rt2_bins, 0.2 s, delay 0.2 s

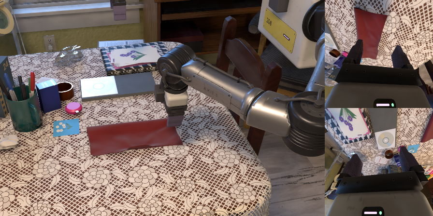R 580 -182 999, 0 0 -100, 0 100 0, 94. L 494 223 864, 1 -26 -97, 1 97 -26, 74. Base. Camera 699 1037 1471, -18 -79 -58, -98 21 1

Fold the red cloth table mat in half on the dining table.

0 128 128 128 128 128 128 0 118 128 128 132 127 127 55 128 128 128
